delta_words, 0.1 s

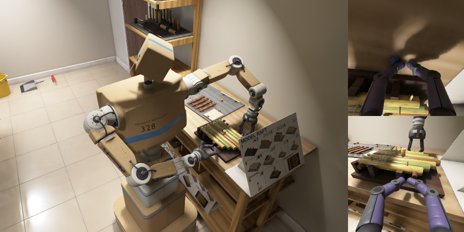R 226 956 972, 67 24 70, 72 0 -69, 3, tips 0 -10 146, 0 10 147. L 454 993 1131, -15 98 -14, 70 1 -71, 3, tips 0 10 146, 0 -9 147. Base. Camera 1010, 0 60 80, 100 -1 0

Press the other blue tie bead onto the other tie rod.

R right 0 close 1i500500500 L right 1 up 1 away 2 tipaway 0 open 1t500500500i500501500 B500500500
